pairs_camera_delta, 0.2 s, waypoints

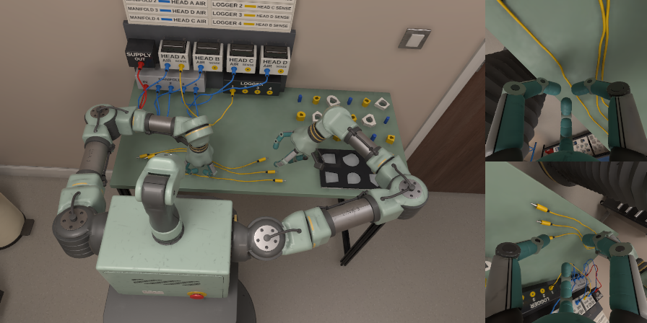R 128 -16 1243, -58 43 69, -81 -32 -49, 59, tips 0 -37 147, 33 18 147, -32 19 147. L -143 30 1311, -4 53 85, 11 -84 53, 19, tips 0 18 132, 15 -8 132, -15 -8 132. Base. Camera 2035, 5 -53 -85

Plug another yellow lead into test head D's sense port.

R: position x=+0 y=+0 z=+0 grip=+1 thumb thumb_x=+0 thumb_y=+0 thumb_z=+0 index index_x=+0 index_y=+0 index_z=+0 middle middle_x=+0 middle_y=+0 middle_z=+0 | L: position x=+1 y=+1 z=-1 rotation rx=-0.2 ry=-0.3 rz=-0.3 grip=+1 thumb thumb_x=+0 thumb_y=+0 thumb_z=+0 index index_x=+0 index_y=+0 index_z=+0 middle middle_x=+0 middle_y=+0 middle_z=+0 | base forward=+0 left=+0 turn_left=+0.0
